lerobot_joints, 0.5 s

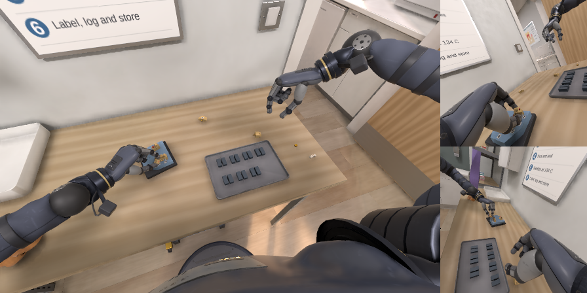R joints 102 80 -102 107 134 -60 -33, 441 -273 201, -21 33 -92, 59 79 15, 11, tips 15 28 124, 15 66 126, 6 44 74, -10 40 66, -21 39 60. L joints 30 66 -62 125 3 -9 68, 450 109 73, 29 -56 -78, -66 47 -58, 4, tips 15 -33 124, 16 -59 126, 7 -45 64, -10 -43 57, -22 -42 52. Torso joints 729. Base. Camera 120 -19 551, 56 -15 -81, -26 -97 0
{"right_j1.pos": 102.0, "right_j2.pos": 80.1, "right_j3.pos": -101.5, "right_j4.pos": 106.6, "right_j5.pos": 133.9, "right_j6.pos": -60.1, "right_j7.pos": -33.1, "right_grip.pos": 12, "right_thumb_x.pos": 14.9, "right_thumb_y.pos": 28.2, "right_thumb_z.pos": 124.0, "right_index_x.pos": 15.0, "right_index_y.pos": 65.7, "right_index_z.pos": 125.7, "right_middle_x.pos": 6.3, "right_middle_y.pos": 43.7, "right_middle_z.pos": 74.3, "right_ring_x.pos": -9.6, "right_ring_y.pos": 39.8, "right_ring_z.pos": 66.0, "right_little_x.pos": -21.1, "right_little_y.pos": 39.4, "right_little_z.pos": 59.6, "left_j1.pos": 30.5, "left_j2.pos": 66.4, "left_j3.pos": -62.3, "left_j4.pos": 125.4, "left_j5.pos": 3.4, "left_j6.pos": -9.0, "left_j7.pos": 68.3, "left_grip.pos": 4, "left_thumb_x.pos": 15.4, "left_thumb_y.pos": -33.1, "left_thumb_z.pos": 124.2, "left_index_x.pos": 15.6, "left_index_y.pos": -59.5, "left_index_z.pos": 125.7, "left_middle_x.pos": 6.9, "left_middle_y.pos": -44.6, "left_middle_z.pos": 64.2, "left_ring_x.pos": -10.0, "left_ring_y.pos": -42.8, "left_ring_z.pos": 57.0, "left_little_x.pos": -21.6, "left_little_y.pos": -41.5, "left_little_z.pos": 51.8, "t1.pos": 729.3, "forward.pos": 0.0, "left.pos": 0.0, "turn_left.pos": 0.0}

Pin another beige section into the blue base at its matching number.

{"right_j1.pos": 102.0, "right_j2.pos": 80.1, "right_j3.pos": -101.5, "right_j4.pos": 106.6, "right_j5.pos": 133.9, "right_j6.pos": -60.1, "right_j7.pos": -33.1, "right_grip.pos": 12, "right_thumb_x.pos": 15.6, "right_thumb_y.pos": 28.3, "right_thumb_z.pos": 124.0, "right_index_x.pos": 14.8, "right_index_y.pos": 65.5, "right_index_z.pos": 124.9, "right_middle_x.pos": 6.2, "right_middle_y.pos": 43.8, "right_middle_z.pos": 74.4, "right_ring_x.pos": -9.6, "right_ring_y.pos": 40.2, "right_ring_z.pos": 65.2, "right_little_x.pos": -21.0, "right_little_y.pos": 39.4, "right_little_z.pos": 59.7, "left_j1.pos": 66.0, "left_j2.pos": 68.0, "left_j3.pos": -91.1, "left_j4.pos": 120.9, "left_j5.pos": 53.5, "left_j6.pos": -15.8, "left_j7.pos": 61.7, "left_grip.pos": 0, "left_thumb_x.pos": 15.4, "left_thumb_y.pos": -40.0, "left_thumb_z.pos": 122.3, "left_index_x.pos": 16.6, "left_index_y.pos": -52.3, "left_index_z.pos": 123.9, "left_middle_x.pos": 6.8, "left_middle_y.pos": -44.7, "left_middle_z.pos": 65.4, "left_ring_x.pos": -10.0, "left_ring_y.pos": -41.8, "left_ring_z.pos": 59.0, "left_little_x.pos": -21.6, "left_little_y.pos": -40.5, "left_little_z.pos": 53.8, "t1.pos": 729.3, "forward.pos": 0.0, "left.pos": 0.0, "turn_left.pos": 0.0}
